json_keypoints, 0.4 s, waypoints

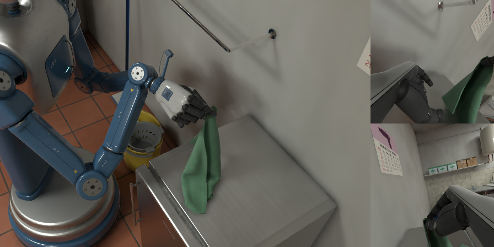R 771 -88 1159, 85 11 -52, 37 -83 42, 0, tips 21 53 177, 25 73 178, 9 64 89, -15 61 80, -31 59 72. L 694 36 964, 52 -78 -35, -85 -52 -10, 52, tips 21 -16 177, 22 -117 178, 9 -62 106, -14 -57 94, -30 -55 84. Camera 846 -1044 2176, -11 65 -75, 98 22 4
{"right": {"points": [669.2, -102.2, 1221.3, 767.1, -80.2, 1154.7, 774.5, -96.8, 1163.1], "thumb": [20.6, 53.1, 176.9], "index": [24.6, 72.6, 178.4], "middle": [9.0, 64.3, 88.6], "ring": [-14.6, 61.0, 79.7], "little": [-31.2, 59.2, 72.2]}, "left": {"points": [631.5, 129.3, 1006.6, 663.4, 17.1, 960.9, 724.4, 54.6, 968.1], "thumb": [21.3, -16.1, 176.5], "index": [21.6, -116.9, 177.9], "middle": [8.9, -61.9, 105.7], "ring": [-14.0, -57.0, 94.1], "little": [-30.5, -55.1, 84.2]}}

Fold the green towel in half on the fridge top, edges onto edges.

{"right": {"points": [674.2, -106.2, 1220.9, 770.5, -76.9, 1154.7, 779.0, -93.0, 1163.0], "thumb": [24.1, 82.8, 165.4], "index": [28.7, 44.1, 165.7], "middle": [9.0, 63.6, 89.5], "ring": [-14.9, 61.4, 79.5], "little": [-30.1, 58.5, 72.9]}, "left": {"points": [630.3, 131.5, 1006.4, 661.9, 19.1, 960.7, 723.3, 56.8, 968.0], "thumb": [21.3, -15.3, 176.5], "index": [21.6, -117.1, 177.9], "middle": [8.8, -61.9, 105.8], "ring": [-14.0, -57.1, 94.0], "little": [-30.2, -55.0, 84.2]}}
